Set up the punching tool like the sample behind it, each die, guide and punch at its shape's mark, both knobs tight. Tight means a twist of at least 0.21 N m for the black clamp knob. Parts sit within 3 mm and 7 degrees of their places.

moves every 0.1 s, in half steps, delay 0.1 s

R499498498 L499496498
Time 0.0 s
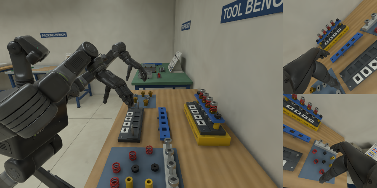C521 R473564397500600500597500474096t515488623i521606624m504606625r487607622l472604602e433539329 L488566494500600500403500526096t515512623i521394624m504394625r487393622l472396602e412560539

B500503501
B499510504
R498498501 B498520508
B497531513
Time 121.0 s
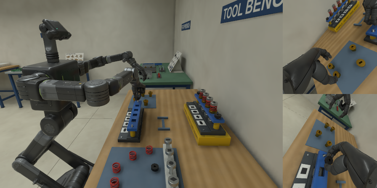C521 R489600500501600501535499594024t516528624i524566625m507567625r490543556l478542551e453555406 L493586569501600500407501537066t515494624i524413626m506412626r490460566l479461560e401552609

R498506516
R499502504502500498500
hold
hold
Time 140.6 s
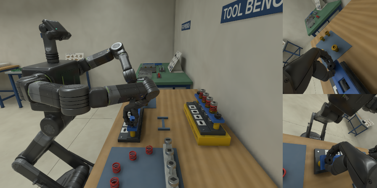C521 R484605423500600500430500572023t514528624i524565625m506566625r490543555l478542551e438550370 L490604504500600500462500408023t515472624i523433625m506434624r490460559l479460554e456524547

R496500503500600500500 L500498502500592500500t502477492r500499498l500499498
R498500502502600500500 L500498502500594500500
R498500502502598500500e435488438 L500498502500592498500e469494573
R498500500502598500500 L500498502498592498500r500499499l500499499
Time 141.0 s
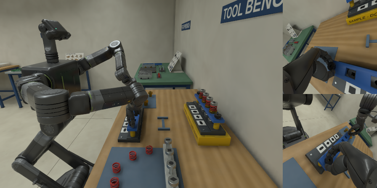C521 R484605423500600500490500599023t514528624i524565625m506566625r490543555l478542551e427549357 L490605504500600501414500449023t515472624i523433625m506434624r490459557l478459552e451521560

R498500500500598500500 L500498500498592500500e464528590
R498500500500596500500t505524492e453466468 L500498500500588500500
R498500500500588500500 L500498500500582500500r499499499
R498500500502576500500e479450493 L498498500500572500500e464528563
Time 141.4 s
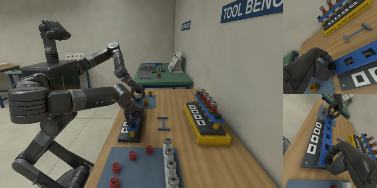C521 R483605423500600500552500586023t515528624i524565625m506566625r490543555l478542551e417542351 L490605504500600501400500507023t515472624i523433625m506434624r490458556l478458551e443526576

R498502500500570500500 L498498500500568500500
R496502501500570500500e496482501 L498498500498568500500
R496502501500572500500e504524497 L498498498498568500500
R498502500500574500500e512538500 L498498498500568500500
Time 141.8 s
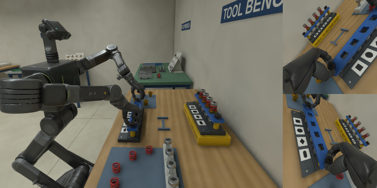C521 R483605423500600501585500552023t515528624i524565625m506566625r490543555l478542551e416539350 L490605504500600500414500550023t515472624i523433625m506434624r490457556l478458551e438529584

R498500500500574500500 L498498498500568500500
R498500500500572500500 L498498498500568500500e496528515
R498500500500574500500 L498498498500570498500e502560518
R498500500498574500500 L497498496500570498500
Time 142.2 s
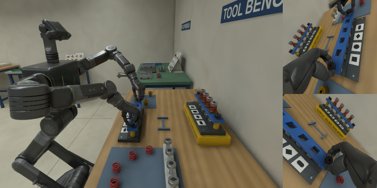C521 R483605424501600501600499505023t515528624i524565625m506566625r490543555l478542551e421541354 L490605504500600500445500584023t515472624i523433625m506434624r490457556l478458551e437534587

R498500500498576500500 L496498499500574500500e514576502
R498502498498584500500 L496498499500580502500
R498502498500594502500e566494570 L496498499500590502500
R498500498500598502500e565490578 L496498499500594500500
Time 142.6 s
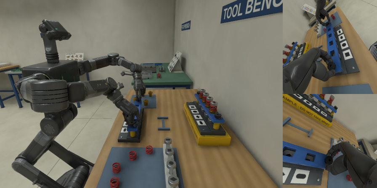C521 R483605424501600501587499451023t515528624i524565625m506566625r490543555l478542551e432541364 L490605505500600500496500600023t515472624i523433625m506434624r490457556l478458551e441546585

R498500498498600502500 L496500499500594500500
R496502499498598502500e553486578 L494500499500594500500e550514435
R496502499498598502500e543462581 L494498499502594500500
R496502499500598502500e534444586 L494498499502594500500
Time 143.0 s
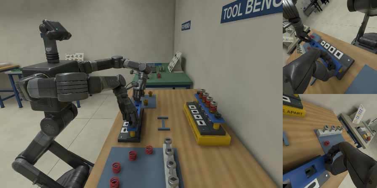C521 R484605424501600500538500407023t515528624i524565625m506566625r490543555l478542551e442536379 L490605505501600499557500582023t514472624i523433625m506434624r490457556l478458551e450549573

R496502499500596502500e527456577 L494500499502590500500
R496500499500584502500t503525491i497487496e518472560 L494500499502578502500e533496431
R496500499500566502500 L496498501502560500500
R496500499500538502500 L496498501502534500500
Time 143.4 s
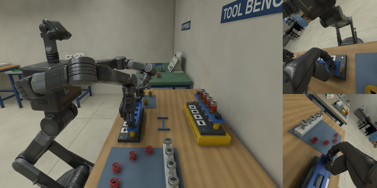C521 R485605424501600499482500402023t515528624i524565625m506566625r490543555l478542551e446530390 L490605504500600499591501542023t514472624i523434625m506435624r490457556l478458551e457549560

L494498501502514500500
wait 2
Rt503519494i498490497m500493498 Lt502482495i499508498m500505498
Rt501507498i499497499m500497499 Lt501494499i500503500m500502500
Rt500499500i500501500m500501500 Lt500501500i500499500m500499500
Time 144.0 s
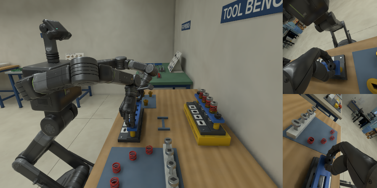C521 R485605424501600499476499403024t515527624i524566625m506566625r490543555l478542551e446530391 L490605504499600499593501536024t514474624i523434625m506435624r490457556l478458551e458549559

Rt500499500i500501500 Lt500501500
Rt500499500i500502500m500502500 L498500502t500500499i500498500m500498500
R496500501t500499500i500502500m500503500 Lt500500499i500497500m500497500
Rt500495500i500505500m500506500r500499502l500499501 Lt501505500i500494500m500494500r500501501l500501501
Rt500492500i500507500m500506500 Lt501507500i500494500m500493500r501503503
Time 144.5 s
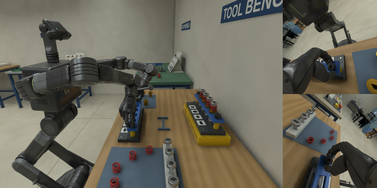C521 R484606424500600500476500403030t515524624i524569625m506569625r490543556l478542551e446531391 L490605505499600499593501536030t514476624i523431625m506432624r490457556l478458551e458549559

Rt500494500m500505500r500499505l501498505 Lm500495501r500502506l501502505
Rr500499504l501499504 Lt500502500i501498500l501501504
R498498500500496500500r500499507l501499506 L498498498502496500500m500499501r500500503
R498498498500480500500t500501500 L498498498502480500500r500500502l500500502
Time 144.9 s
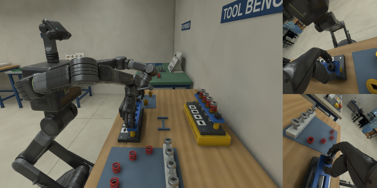C521 R484606424500600500476500403042t515518624i524575625m506575625r490541561l479540555e446531391 L490605505500600499593501536042t515482624i523425625m506425625r490460562l478460555e458549559

R498498498500458500500l500499503 L498498500500460498500r500500502
R498498498500432500500r500500502e485480476 L498498502500436498500r500500502l500500502e477500554
R498496500500414500500l500500501 L496496501500418500500r500500502
R498496500500404498500 L496496501498408500500r500500502l501500502e457488574
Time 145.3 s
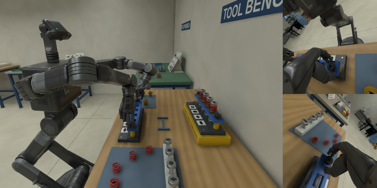C521 R484606424500600500509500400042t515519624i524575625m506575625r490540566l479539559e443527386 L490605505500600501577500563042t515482624i524425625m506425625r490460564l478460558e453549568

R498496498500402498500 L498498500498406498500r500500502
R498498498500402500500e460484441 L500498498500406498500
R498498498500404500500 L498498498500408500500
R498498498502404500500 L498496498498408500500e453474553
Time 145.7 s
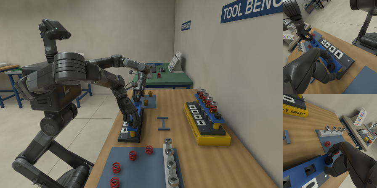C521 R484606424500600499570499428042t515519624i524575625m506575625r490540566l479539560e436524375 L490605505500600501524499597042t515482624i524425625m506425625r490460566l479461559e444546582

R498496498502404500500 L498496500498408498500
R498496498500412500500 L498496498498416498500
R498498498500420500500e449530436 L498498498500424500500e477452511
R500498498502426500500 L498498498500428500500
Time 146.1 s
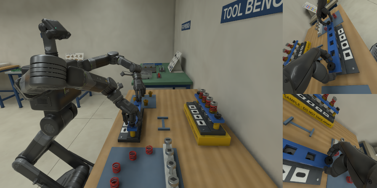C521 R483605424500600499599500483042t515519624i524575625m506575625r490540566l479539560e425527361 L490605504500600500465500594042t515482624i524425625m506425625r490460566l479460559e437539588

R500498498502428500500 L498498498500430500500e494466497
R500498498502430500500 L496498499500432500500e500504500
R498498498500432500500 L498498500500434500500e506526501
R498498498500434500500 L500496502500434498500
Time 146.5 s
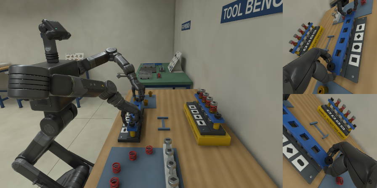C521 R483605424500600500595500532042t515519624i524575625m506575625r490540566l479539560e418529354 L489605504500600501426500568042t515482624i524425625m506425625r490460566l479460559e437537588

R498496500500434500500 L502496500500436498500
R498498500502436500500e494524489 L500498498500438498500
R500498498502436500500 L498498498500438500500
R499498496500434500500 L498498500500438500500
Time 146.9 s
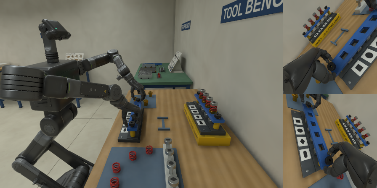C521 R483605423500600500571500570042t515519624i524575625m506575625r490540566l479539560e416533352 L490605504501600500405501530042t515482624i524425625m506425625r490460566l479460559e441538584

R498496500500428498500 L500496500500432500500
R496498503500420498500 L498498500500424500500e543492444
R496498503502410500500 L498498500500416500500
R498498500502406500500 L498498500500412500500e546486419
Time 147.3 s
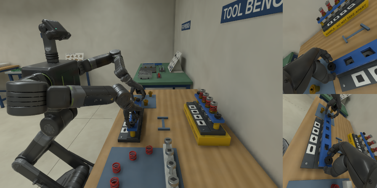C521 R483605423500600500529500596042t515519624i524575625m506575625r490540566l479539560e421542354 L490605504501600500402501482042t515482624i524425625m506425625r490460566l479460559e449537574

R498498500500402500500e561526548 L498500500500408500500e543486416
R498498502500402500500 L498498500502408500500
R498496502500400500500e566508568 L496498501500406502500e530504425
R498498502500402500500 L496500501500406502500e524482422
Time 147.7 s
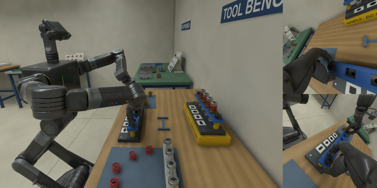C521 R484605422499600501463499593042t515519624i524575625m506575625r490540566l479539560e433547364 L490605504501600500431501428042t515482624i524425625m506425625r490460566l479460559e456536558

R498498502498402498500 L498498502500406502500e516462421
R498498502498402498500 L498496502500406500500e510456422
R498496500498408498500 L498496500500414500500e504468441
R498498500496424499500 L498498500500430500500e502474451
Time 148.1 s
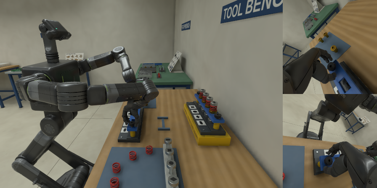C521 R484605423500600502414499550042t515519624i524575625m506575625r490540566l479539560e443546378 L490605504500600500488500401042t515482624i524425625m506425625r490460566l479460559e458529544

R498500500496448499500t500505500i500495500m500496500 L498498500500452500500t500495501i500504501m500505500
Rt500510500i500490500m500490500 L498496500500476500500t500490501i500510501m500511500
R498500500498492500500t500511500i500489500m500489500 Lt500488500i500511500m500511500
Rt500503500i499500500m500500499r500500499 Lt501494499i499504499m500503499
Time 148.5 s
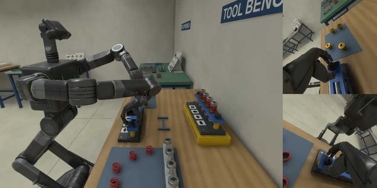C521 R484605423500600500402500522029t515524625i524568625m506569625r490540566l479539560e445546382 L490605504500600501517501401028t515476625i524432626m506433626r490460566l479460559e459528541

R498498500t501511497i499500499m500500499r500500497l500500498 Lt502486496i499506498m500505497r500500497l500500498
Rt502520493i499495497m500495497 Lt503478492i498510496m500510495
Rt502523492i499492497m500492497r500500497l501500497 L498498502t503476491i498512496m500512495r500500497l501500497
Rt502524492i499489498m500490497r500500497 Lt503476492i498513496r500500497
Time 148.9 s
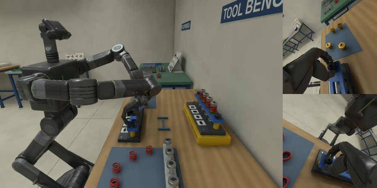C521 R485605423500600500402500521024t515527624i523567624m506567624r490540564l479539558e445546383 L490605504500600501517501401024t515473624i524434625m506434625r490460564l479460557e459528541

Rl501501498 Lr500500497l501499498
Rr500500497l500500498 Lr500500497l500500498
Rl500500498 Lr500500497l500500498
R496496501500504500500r500500497l500500498 L498496502500502500500
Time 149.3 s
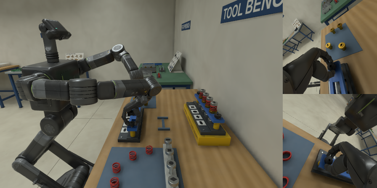C521 R485605423499600500402500521024t515527624i523565625m506566624r491540560l479540555e445546383 L490605504500600501516501401024t514473624i523434625m506435624r490460560l479460554e459528541

R496496501500520500500 L498496502500518500500r500499498l500499498
R496498503500540500500r499501498l500501498 L498496502500538500500
R496498503500564498500 L498496502500562498500
R496498503500584498500e466500440 L498496502500580498500t503475492r500499498l500499499e487476526
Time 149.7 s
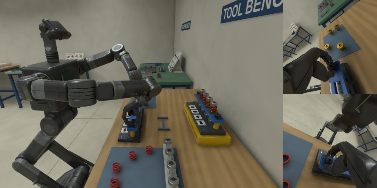C521 R485605423499600500407499538024t514527624i524565625m506566624r490541558l479540552e443547378 L490605504499600500500500400024t515473624i523434625m506435624r490459558l479459552e458526543

R496498503500596500500t504524492r500501499l500501499 L500496502500590500500
R496498503502598500500 L500498500500592500500
R498498502502598500500e442494429 L500498500500592500500r499498499l500500499e477482558
R498498502502598500500r500502499 L498498500500594500500
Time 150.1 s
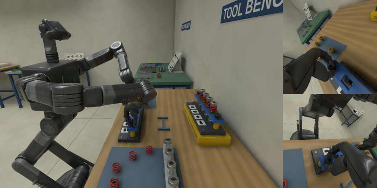C521 R484605423500600500448500585023t514527624i524565625m506566624r490542556l478541551e433546364 L490605504500600501443500418023t515473624i523434625m506435624r490458556l478458551e454522552

R498498502500598500500 L500498500500594500500e469490571
R498498500500598498500e436476446 L500498500498594500500e467510583
R498498500500596498500 L498498500498592500500e464528592
R498498500500596498500 L498498500498590500500
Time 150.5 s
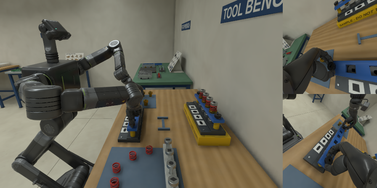C521 R483605423500600500512500599023t514527624i524565625m506567624r490543556l478542551e421542354 L490605504500600501405500469023t515473624i523434625m506435624r490457556l478458551e447523568

R500498500500586500500e468446488 L498498498500580498500
R500498500502574500500 L498498498500570498500e466532563
R498498500502566500500 L498498498500562500500t501476492i499512497
R498498500500562500500e495472505 L498498498498560500500
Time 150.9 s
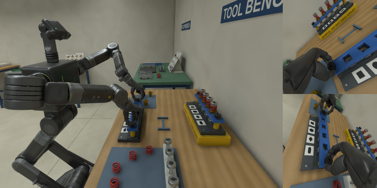C521 R483605423500600500563500577023t515527624i524565625m506567624r490543556l478542551e416532353 L490605504501600500402501522023t515473624i523434625m506435624r490457556l478458551e441529581

R498498500500562500500e500496502 L498498498500560500500
R498498498500564500500e506526497 L496498499500560500500
R498498498500566500500e512538498 L496498499500562500500
R500498498500568500500 L496498499500562500500e491506511
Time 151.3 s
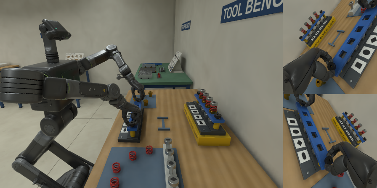C521 R483605424500600501590500544023t515528624i524565625m506567624r490543556l478542551e417534352 L490605504500600500419500559023t514473624i524434625m506435624r490457556l478458551e437529585

R500498498500568500500 L498498498500562500500e498538516
R498498498500572500500 L498498498500566500500e503566520
R498498498500574500500 L496498499500570500500
R498498498498578500500 L496498499500576500500e514568500
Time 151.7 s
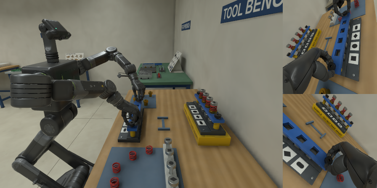C521 R483605424501600501600499499023t515528624i524566625m506567625r490543556l478542551e424535357 L490605504500600500452500587023t514473624i524434625m506435624r490457556l478458551e437538588

R498498498498584500500 L496498501500582500500
R498500498500592500500 L496498501500588500500t504476492m499511496
R498500498500596500500e560496575 L496498499500594500500
R497500496500596502500e555490577 L496500499500594500500e549522443
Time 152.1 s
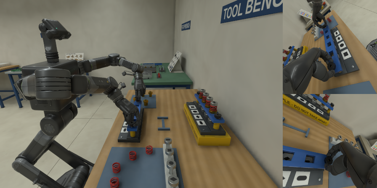C521 R484605424501600500582499443023t515528624i524566625m506567624r490543556l478542551e435534369 L490605505500600500506500600023t514472624i524434625m506434625r490457556l478458551e444548583

R497498496500598502500 L496500499500594500500
R497498496500598502500e541508565 L496498501502594500500e549504427
R496500499500596502500e533490566 L496498501502594500500
R496500499498592500500e525472569 L496498501502590500500
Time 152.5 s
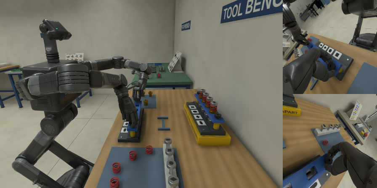C521 R484605424500600500529500404023t516528624i524566625m506567624r490543556l478542551e443533383 L490605505500600499565501576023t514473624i524434625m505435625r490457556l478458551e453550569

R496498499498576500500 L494498501502574500500e530492435
R496498499500556500500t502515496i499493498m500493498e510492531 L494498501502554500500t502484496i499508498m500507498
R496498499502530500500t500504499i500498499m500498499 L496498501502528500500t500496499i500502499m500501499
Rt500499500i500501500m500501500 Lt500501500i500499500m500499500
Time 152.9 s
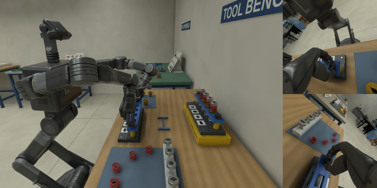C521 R485605424500600499482499402024t516527624i524566625m507567625r490543556l478542551e446530391 L490605504499600499592501539024t514473624i524434625m505435625r490457556l478458551e457549559

Rt500499500i500502500m500502500 Li500498500m500498500
Rt500499500i500502500m500502500 L496498501502500498500t500501500i500498500m500498500
R498500498t499499500i500502500m500503500 Lt501501500i500497500m500497500
Rt499493500i500507500m500507500r500499502l500499501 Lt501506500i500493500m500493500r500501502l500501501
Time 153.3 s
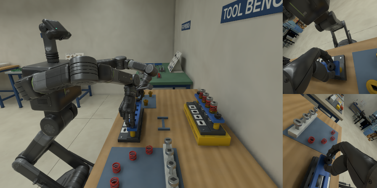C521 R484605424500600500480500402029t516525624i524568625m507569624r490543556l478542551e446530391 L490605505500600500593500537029t513476624i524432625m505433625r490457556l478458551e457548559

Rt499492500m500505501r500496504l500499504 Lt502507500m501493501r501503503l501502505
Rt499494500r500499505l500499503 Lt501505500r500501505l501501504
Rt500499500m500501500r500499503l501499505 Lt500501500m501498500r500501504l501502504
R498498500500494500500r500500502 L498498500500494500500l500501504
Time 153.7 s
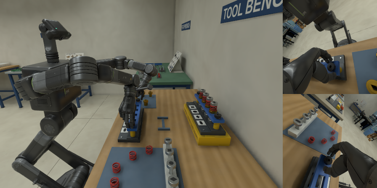C521 R484605424500600500480500402042t515517624i524575625m507575625r490541560l478540555e446530390 L490605505500600500593500538042t515483624i524425625m506425626r490459560l478460555e457548559

R498498500500476500500t500501500r500500502l501499504 L498498500500476500500t500499500r500500502l500500504
R498496500500454500500r500500502l500500502 L498498500500456500500r500500502
R498496500500430500500r500500502e482478474 L498498500500432500500r500500502e475498554
R498496498500412500500r500500502l500500501 L498498500500416500500r500500502l501500501
